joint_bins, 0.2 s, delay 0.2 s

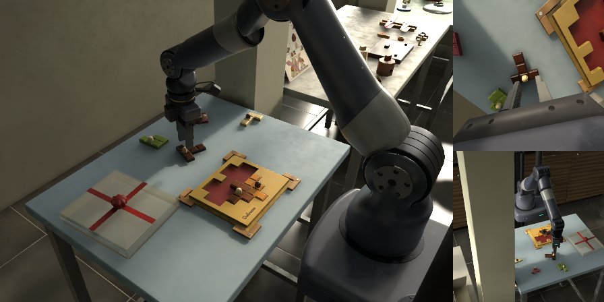R joints 1 49 73 0 58 -69, 584 -10 55, 0 0 -100, -93 38 0, 32. Torso joints 517. Base. Camera 2 622 660, 46 -65 -60, -81 -58 0

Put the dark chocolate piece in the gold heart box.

128 128 128 128 128 128 74 128 128 128 128
